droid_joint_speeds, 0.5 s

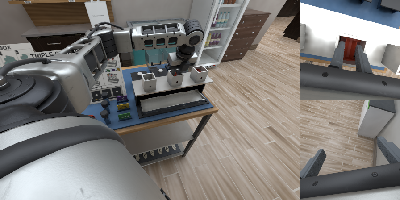R joints 124 76 -82 131 -114 101 -136, 413 -356 462, 77 -36 -53, -18 -92 36, 110. L joints 85 48 -82 91 68 -97 -78, 524 307 198, 18 27 -95, 87 -49 3, 23. Torso joints 487. Base. Head 45 46. Camera 97 57 512, 49 49 -72, 71 -71 0

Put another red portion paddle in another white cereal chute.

[0.00, 0.00, 0.00, 0.00, 0.00, 0.00, 0.00, 0.00, 0.02, 0.00, 0.02, -0.01, 0.02, -0.02, -0.02, 0.66, 0.000, 0.000, 0.000, 0.000, 0.00, 0.00]
